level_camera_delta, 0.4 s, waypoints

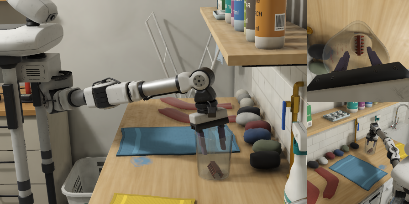R 170 538 1352, 14 98 -11, -95 10 -30, 54. Camera 628, -1 27 96, 100 4 0

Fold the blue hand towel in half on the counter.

R493419505488499484500
